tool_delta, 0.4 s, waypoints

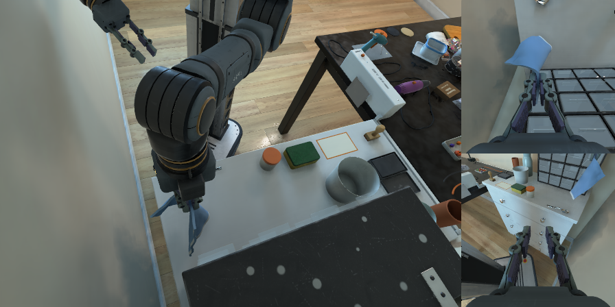R -173 471 551, 71 42 -56, -61 0 -79, 29. L -19 428 130, 5 99 -14, 94 0 34, 4. Camera 1450, 11 87 47, 99 -13 0

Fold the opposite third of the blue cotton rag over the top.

R500500500500500500500 L500500500500500500502
